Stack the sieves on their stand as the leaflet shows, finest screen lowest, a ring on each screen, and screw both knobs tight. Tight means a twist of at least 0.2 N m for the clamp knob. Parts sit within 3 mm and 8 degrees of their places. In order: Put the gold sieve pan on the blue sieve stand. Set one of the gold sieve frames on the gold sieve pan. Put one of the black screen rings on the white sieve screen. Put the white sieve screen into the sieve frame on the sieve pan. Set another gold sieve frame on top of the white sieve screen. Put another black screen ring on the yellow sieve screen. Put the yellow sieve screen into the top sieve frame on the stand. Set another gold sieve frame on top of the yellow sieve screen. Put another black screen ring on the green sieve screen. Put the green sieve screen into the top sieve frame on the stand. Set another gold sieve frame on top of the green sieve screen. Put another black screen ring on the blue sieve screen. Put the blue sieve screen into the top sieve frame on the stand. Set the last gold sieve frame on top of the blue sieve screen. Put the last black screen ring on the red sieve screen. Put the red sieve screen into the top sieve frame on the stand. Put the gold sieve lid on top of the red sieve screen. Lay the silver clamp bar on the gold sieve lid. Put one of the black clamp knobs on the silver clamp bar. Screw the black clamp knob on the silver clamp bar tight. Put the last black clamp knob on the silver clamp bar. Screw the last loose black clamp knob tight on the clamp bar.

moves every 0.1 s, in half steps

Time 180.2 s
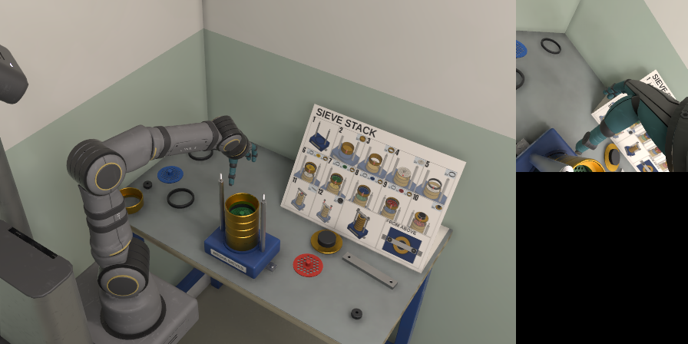C541 R491754548500600499542501591081t513486602i517593602m503593604e426689471

R453536636503480499500
R449538635503480499500
R443540634503482499500
R441540633504482500500
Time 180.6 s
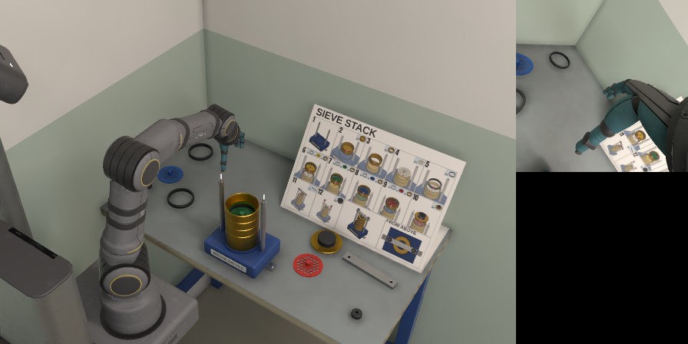C541 R483760568500600499533501595081t513486602i517593602m503593604e441690475

R439542632503482499500
R441544630503482499500
R439548629502482501500
R440550627500482500500
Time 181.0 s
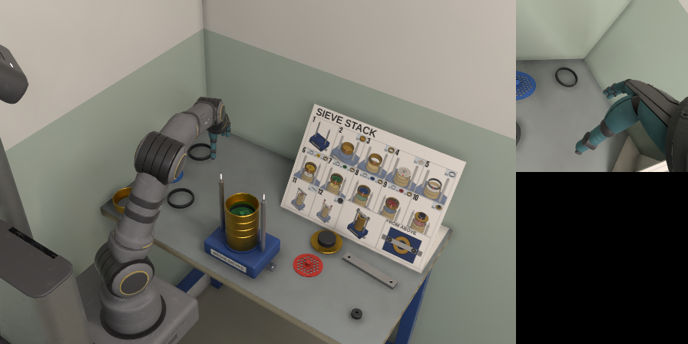C541 R474766588499600500524500597081t513486602i517593602m503593604e453696487

R440552627501482498500
R439556625501482498500
R440562623501482498500
R442566617501484498500
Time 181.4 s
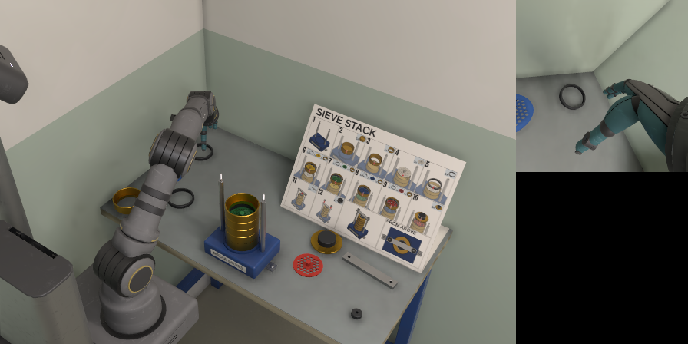C541 R465774607500600499515501599081t513486602i517593602m503593604e457706503

R451570602503486499500
R459568581503488499500
R471560558
R481546538501494498500
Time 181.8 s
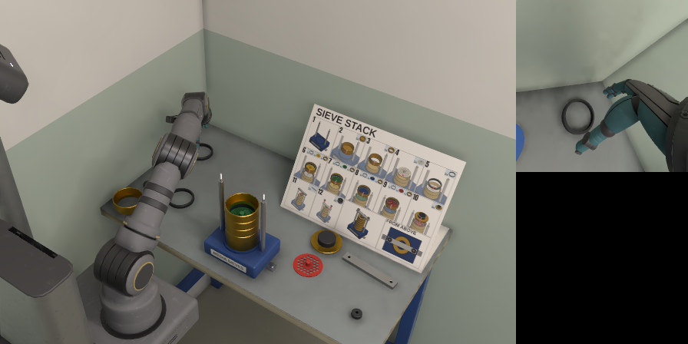C541 R459784619500600500509500600081t513486602i517593602m503593604e456719516

R492532521
R496518510
hold
hold
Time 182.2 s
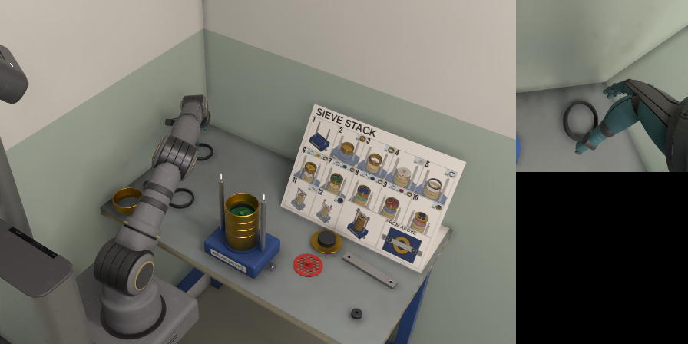C541 R458787621500600500508500600081t513486602i517593602m503593604e455722519

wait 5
R499498497
hold
hold
hold
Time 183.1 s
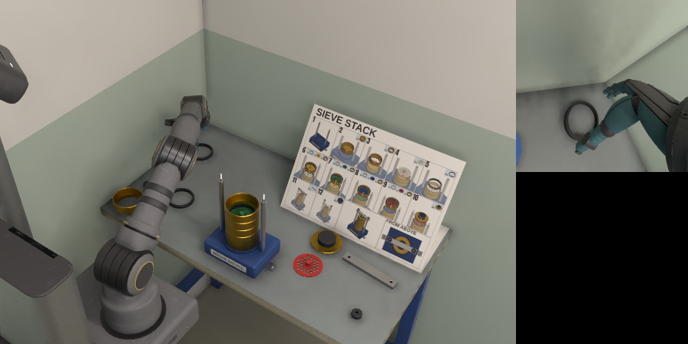C541 R458787621500600500508500600081t513486602i517593602m503593604e455722518

hold
R501518498
R501536498
R501554498
R501560498
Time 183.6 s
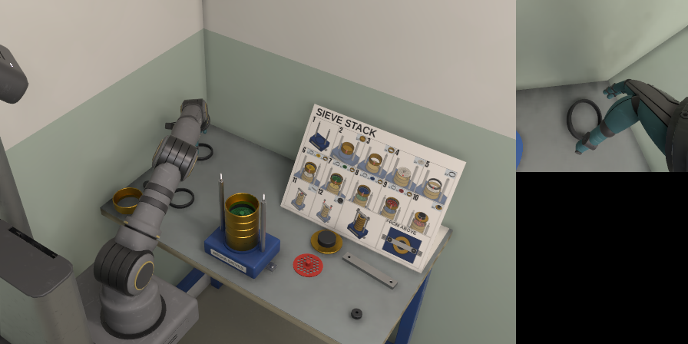C541 R458791621500600500508500600081t513486602i517593602m503593604e455723519

R501552498
R501538498
R500522500
hold
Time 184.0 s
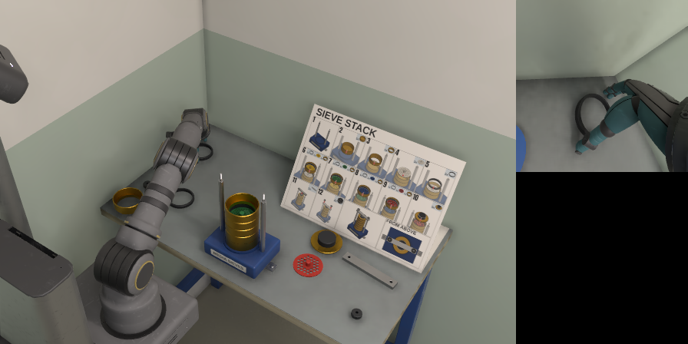C541 R458798621500600500508500600081t513486602i517593602m503593604e455726520

hold
Rt500504502i500496502m500497502
R501500498t500510503i500490503m500491502
Rt500514502i500487502m500487501
